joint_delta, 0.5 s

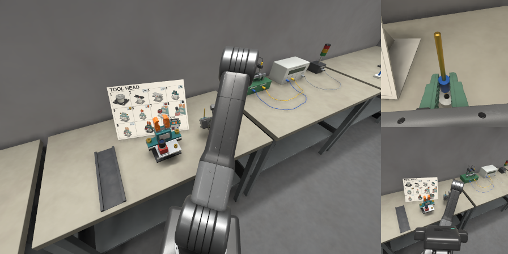R joints 9 60 83 116 36 38, 706 44 64, 76 41 -50, 47 -88 0, 14. Torso joints 539. Base. Camera -85 11 736, 72 10 -68, 14 -99 0

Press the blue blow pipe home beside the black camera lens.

R500485509484502513486 B500500500
